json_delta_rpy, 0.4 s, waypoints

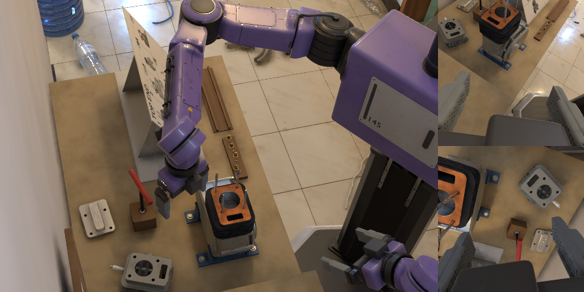R 515 -277 321, -1 0 -100, 100 -9 -1, 94. L 395 63 355, -10 -80 -59, -99 13 0, 94. Base. Camera 1100 268 1592, -47 -37 -80, -66 75 5

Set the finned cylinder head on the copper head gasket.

{"right": {"position": {"x": 74.2, "y": -37.9, "z": -110.8}, "rotation": {"roll": -0.1, "pitch": -0.6, "yaw": 29.3}}, "left": {"position": {"x": 0.0, "y": -0.2, "z": -0.1}, "rotation": {"roll": 0.0, "pitch": 0.1, "yaw": 0.0}}}
